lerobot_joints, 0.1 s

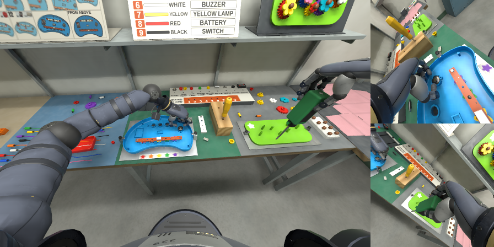R joints 115 87 -80 121 95 -85 23, 419 -361 301, -1 0 -100, 97 23 -1, 35, tips 16 21 124, 21 71 125, 3 71 125, -13 71 121, -28 67 109. L joints 69 29 -74 87 92 -63 -36, 539 24 43, 1 0 -100, -7 100 0, 15, tips 17 -25 107, 18 -67 108, 6 -43 73, -10 -40 64, -22 -39 58. Torso joints 606. Base. Head 0 49. Camera 129 0 535, 66 0 -75, 0 -100 0
{"right_j1.pos": 114.6, "right_j2.pos": 87.4, "right_j3.pos": -80.2, "right_j4.pos": 121.0, "right_j5.pos": 95.4, "right_j6.pos": -84.6, "right_j7.pos": 22.7, "right_grip.pos": 37, "right_thumb_x.pos": 15.8, "right_thumb_y.pos": 20.7, "right_thumb_z.pos": 124.4, "right_index_x.pos": 20.7, "right_index_y.pos": 71.3, "right_index_z.pos": 125.4, "right_middle_x.pos": 3.5, "right_middle_y.pos": 71.1, "right_middle_z.pos": 125.3, "right_ring_x.pos": -12.8, "right_ring_y.pos": 70.7, "right_ring_z.pos": 121.1, "right_little_x.pos": -27.5, "right_little_y.pos": 67.5, "right_little_z.pos": 109.3, "left_j1.pos": 68.7, "left_j2.pos": 29.4, "left_j3.pos": -74.0, "left_j4.pos": 87.0, "left_j5.pos": 91.6, "left_j6.pos": -62.6, "left_j7.pos": -36.4, "left_grip.pos": 16, "left_thumb_x.pos": 17.2, "left_thumb_y.pos": -25.2, "left_thumb_z.pos": 106.7, "left_index_x.pos": 17.5, "left_index_y.pos": -67.4, "left_index_z.pos": 107.7, "left_middle_x.pos": 6.3, "left_middle_y.pos": -43.4, "left_middle_z.pos": 72.9, "left_ring_x.pos": -9.8, "left_ring_y.pos": -40.3, "left_ring_z.pos": 64.1, "left_little_x.pos": -21.7, "left_little_y.pos": -39.2, "left_little_z.pos": 58.2, "t1.pos": 606.0, "forward.pos": 0.0, "left.pos": 0.0, "turn_left.pos": 0.0, "pan.pos": 0.0, "tilt.pos": 48.8}

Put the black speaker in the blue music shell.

{"right_j1.pos": 114.7, "right_j2.pos": 87.3, "right_j3.pos": -80.1, "right_j4.pos": 121.0, "right_j5.pos": 95.4, "right_j6.pos": -84.8, "right_j7.pos": 22.8, "right_grip.pos": 21, "right_thumb_x.pos": 18.1, "right_thumb_y.pos": 63.7, "right_thumb_z.pos": 106.4, "right_index_x.pos": 20.2, "right_index_y.pos": 47.1, "right_index_z.pos": 118.1, "right_middle_x.pos": 4.6, "right_middle_y.pos": 57.7, "right_middle_z.pos": 120.6, "right_ring_x.pos": -12.0, "right_ring_y.pos": 64.5, "right_ring_z.pos": 119.8, "right_little_x.pos": -27.4, "right_little_y.pos": 67.4, "right_little_z.pos": 109.3, "left_j1.pos": 69.6, "left_j2.pos": 29.6, "left_j3.pos": -73.4, "left_j4.pos": 87.8, "left_j5.pos": 92.0, "left_j6.pos": -63.7, "left_j7.pos": -35.4, "left_grip.pos": 16, "left_thumb_x.pos": 17.2, "left_thumb_y.pos": -25.4, "left_thumb_z.pos": 106.8, "left_index_x.pos": 17.5, "left_index_y.pos": -67.9, "left_index_z.pos": 107.7, "left_middle_x.pos": 6.3, "left_middle_y.pos": -43.5, "left_middle_z.pos": 73.2, "left_ring_x.pos": -9.8, "left_ring_y.pos": -40.4, "left_ring_z.pos": 65.5, "left_little_x.pos": -20.7, "left_little_y.pos": -39.3, "left_little_z.pos": 59.1, "t1.pos": 606.1, "forward.pos": 0.0, "left.pos": 0.0, "turn_left.pos": 0.0, "pan.pos": 0.1, "tilt.pos": 48.6}
